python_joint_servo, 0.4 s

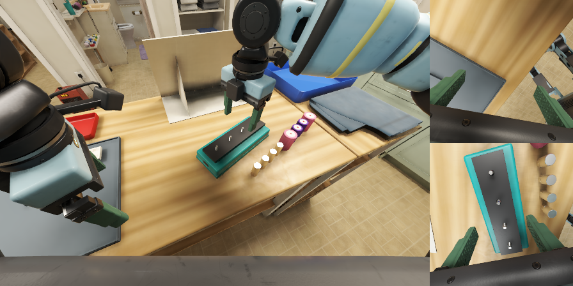R joints 136 22 -89 92 103 -96 -60, 515 -67 127, 0 1 -100, -75 -66 -1, 78. L joints 152 51 -90 140 -60 90 41, 307 184 147, 0 0 -100, -75 -66 0, 110. Torso joints 330. Base. Head 0 51. Camera 215 0 385, 63 0 -77, 0 -100 0
right.servo_j([2.369, 0.379, -1.546, 1.608, 1.793, -1.668, -1.050])
right.gripper.move(0.078)
left.servo_j([2.655, 0.886, -1.571, 2.448, -1.046, 1.578, 0.717])
left.gripper.move(0.110)
torso.move(0.330)
base.move(0.000, 0.000, 0.000)
head.move(0.000, 0.885)

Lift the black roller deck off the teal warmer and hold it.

right.servo_j([2.361, 0.384, -1.593, 1.631, 1.784, -1.614, -1.043])
right.gripper.move(0.070)
left.servo_j([2.658, 0.886, -1.568, 2.446, -1.043, 1.580, 0.717])
torso.move(0.328)
